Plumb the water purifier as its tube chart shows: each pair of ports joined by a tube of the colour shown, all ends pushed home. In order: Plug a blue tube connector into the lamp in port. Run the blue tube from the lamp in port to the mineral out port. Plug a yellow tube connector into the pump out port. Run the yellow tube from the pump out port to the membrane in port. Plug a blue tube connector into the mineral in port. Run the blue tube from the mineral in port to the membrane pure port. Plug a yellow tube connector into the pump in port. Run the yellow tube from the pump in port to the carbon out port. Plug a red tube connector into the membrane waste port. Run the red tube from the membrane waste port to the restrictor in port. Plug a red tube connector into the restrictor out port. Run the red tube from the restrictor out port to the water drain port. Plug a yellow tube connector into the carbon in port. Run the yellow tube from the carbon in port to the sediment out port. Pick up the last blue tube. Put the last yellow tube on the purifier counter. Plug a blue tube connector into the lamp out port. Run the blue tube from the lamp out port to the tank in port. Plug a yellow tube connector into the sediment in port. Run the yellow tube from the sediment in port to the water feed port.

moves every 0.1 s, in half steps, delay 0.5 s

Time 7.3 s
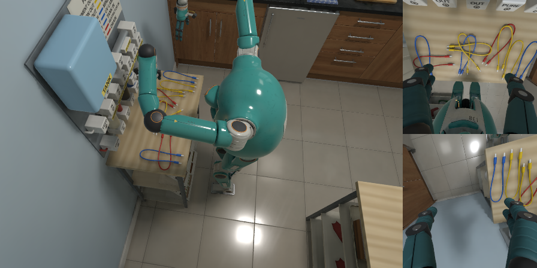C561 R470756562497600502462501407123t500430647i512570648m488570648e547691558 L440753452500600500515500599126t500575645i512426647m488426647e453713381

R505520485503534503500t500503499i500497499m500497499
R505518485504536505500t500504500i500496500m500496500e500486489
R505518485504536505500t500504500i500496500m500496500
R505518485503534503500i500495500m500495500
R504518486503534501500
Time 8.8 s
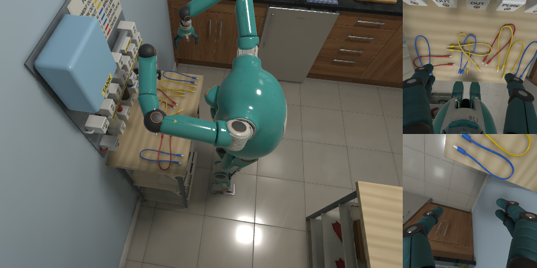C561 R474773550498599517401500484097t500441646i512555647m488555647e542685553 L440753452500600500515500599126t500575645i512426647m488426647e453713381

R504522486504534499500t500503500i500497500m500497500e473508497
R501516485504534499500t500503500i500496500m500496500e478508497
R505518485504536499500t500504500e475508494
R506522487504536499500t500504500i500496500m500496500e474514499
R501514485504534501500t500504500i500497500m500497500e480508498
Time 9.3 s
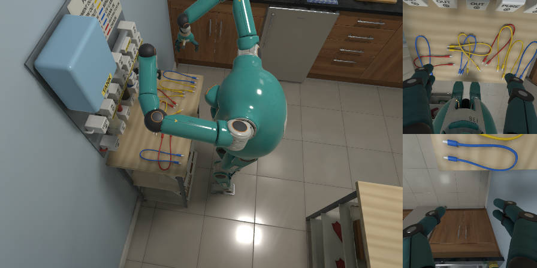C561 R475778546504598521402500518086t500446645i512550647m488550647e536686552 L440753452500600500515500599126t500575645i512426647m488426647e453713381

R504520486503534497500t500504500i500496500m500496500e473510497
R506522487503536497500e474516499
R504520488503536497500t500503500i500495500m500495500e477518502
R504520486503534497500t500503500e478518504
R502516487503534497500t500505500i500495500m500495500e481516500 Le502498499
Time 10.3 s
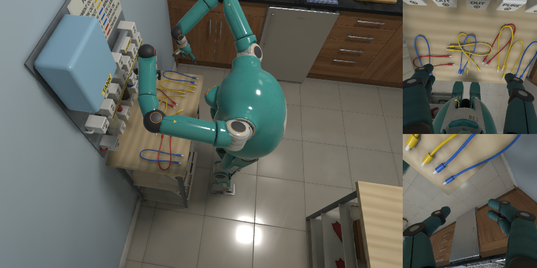C561 R478789538523595520434500575067t500456645i512540647m488540647e523694551 L440753452500600500515500599126t500575645i512426647m488426647e452713381

R507522489502536495500t500505500i500495500m500495500
R502518489501534497500t500506500i500495500m500495500
R504518488501534496500t500508499i500493499m500493499
R506520487501534496500t500501500i500499500m500499500
R504520486501534496500t500505499i500496499m500496499
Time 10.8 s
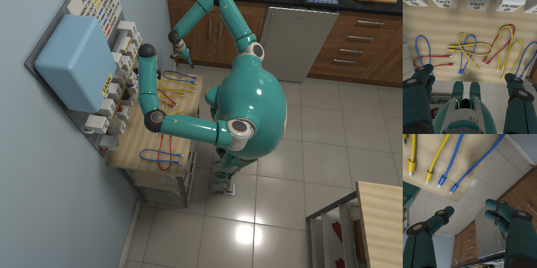C561 R479794534532594512464500593054t500463645i512535647m488535647e517697550 L440752452500600500515500599126t500575645i512426647m488426647e453713381

R504518488499536496500t500497501i500501501m500501501
R502518489499536496500i500502501m500502501
R503516490499532496500t500502500i500498500m500498500
R503514490499526496500t500501501i500498501m500498501
R504510494499518498500t500504499i500496499m500496499
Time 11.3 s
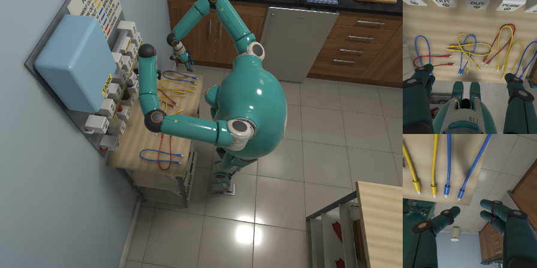C561 R481799531539592502496500600036t500474644i512526646m488526646e513700548 L440753452500600500515500599126t500575645i512426647m488426647e453713381

R503508497500512500500t500500501i500499501m500499501
R501504497500506500500
hold
hold
R500500500500500500500
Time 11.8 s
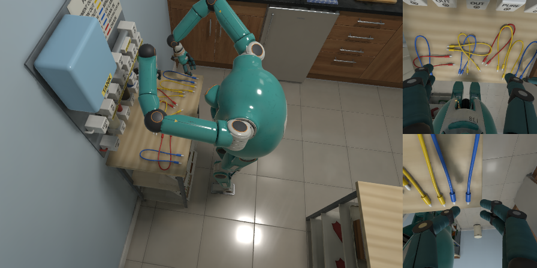C561 R481804528541591489525500597034t500474645i512525646m488525646e512702549 L440753452500600500515500599126t500575645i512426647m488426647e453713381

hold
R500500500503500501500
R502502499504500505500t500501500i500499500m500499500
R502504499506500506500
R504506499509500507500
R504508499510500509500t500504499i500496499m500496499
R504508499510500509500t500503500i500497500m500497500e504494501
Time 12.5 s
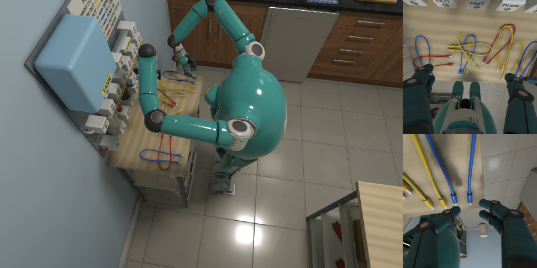C561 R482805527540591488529500596034t500474646i512525647m488525647e513702549 L440753452500600500515500599126t500575645i512426647m488426647e453713381

R504508499511500507500t500505499i500496499m500496499
R504510499509498507500t500501500i500498500m500498500e503500503
R502508499507498508500i500499500m500499500
R504510499506500506500
R503508497506500504500t500500501
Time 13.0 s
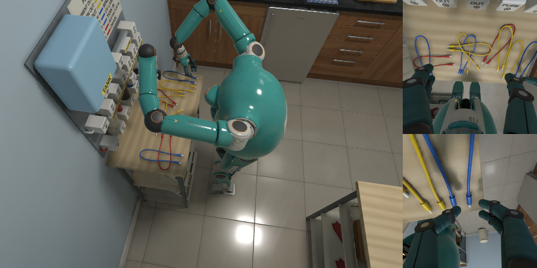C561 R482806527534594495529495595029t500476645i512523647m488523647e514700549 L440753452500600500515500599126t500575645i512426647m488426647e453713381

R502510499505500502500
R503510501503500501500t500501500
R503510501
R502510499
R500510500
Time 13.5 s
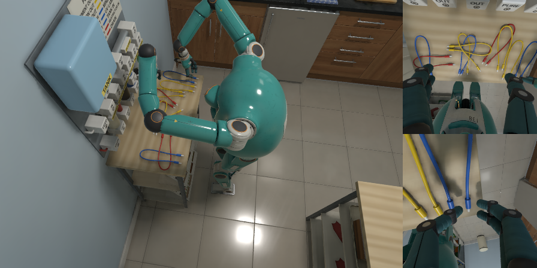C561 R483809527528596502529489595025t500478645i512520647m488520647e514699548 L440753452500600500515500599126t500575645i512426647m488426647e453713381

R499510498
R499510498e498508505
R500508500
R503508501
hold
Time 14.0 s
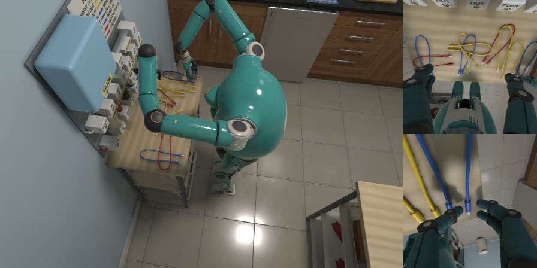C561 R484812527527596504529488595024t500479645i512520647m488520647e512700548 L440753452500600500515500599126t500575645i512426647m488426647e453713381

R500504500
hold
R500500500
Rt500498501
hold
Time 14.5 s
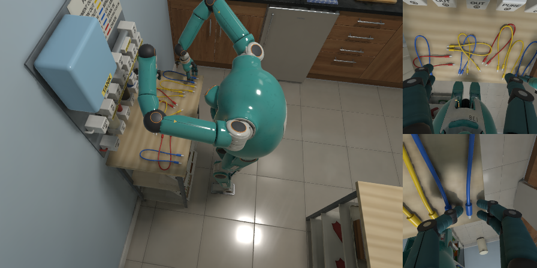C561 R484814527527596504529488595024t500479645i512520647m488520647e511702548 L440752452500600500515500599126t500575645i512426647m488426647e453713381

L500498500
hold
hold
hold
hold
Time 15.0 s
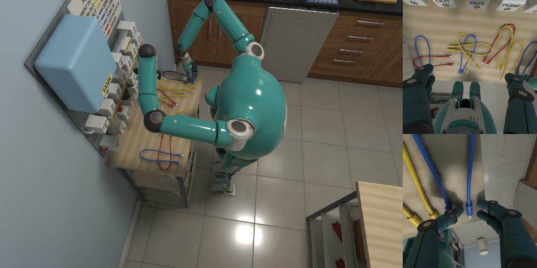C561 R484814527527596504529488595024t500479645i512520647m488520647e511702548 L440753452500600500515500599126t500575645i512426647m488426647e453713381

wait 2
Rt500504500i500496500m500496500
Rt500505500i500495500m500495500
Rt500505500i500495500m500495500
Rt500505500i500495500m500495500
Rt500505500i500495500m500495500
Rt500505500i500495500m500495500
Rt500505500i500495500m500495500
Rt500501500i500499500m500495500
